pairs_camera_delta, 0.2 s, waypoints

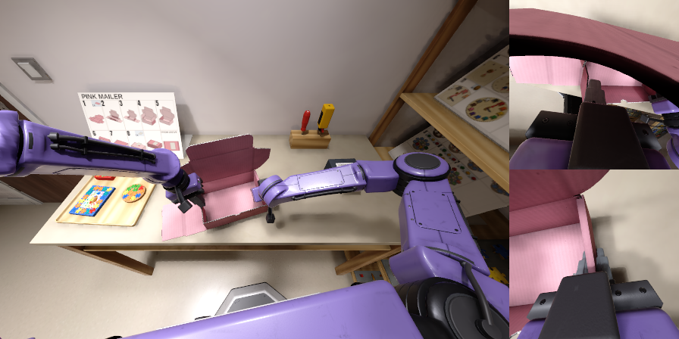R 24 93 691, -16 14 98, 95 -24 19, 13. L -183 111 579, 24 57 79, 92 -39 0, 0. Base. Camera 616, 0 -64 -77

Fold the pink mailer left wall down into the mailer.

R: position x=+1 y=+1 z=+2 rotation rx=+0.5 ry=+0.3 rz=-0.1 grip=-9 | L: position x=-37 y=+1 z=-10 rotation rx=+2.0 ry=+5.0 rz=-4.2 | base forward=+0 left=+0 turn_left=+0.0
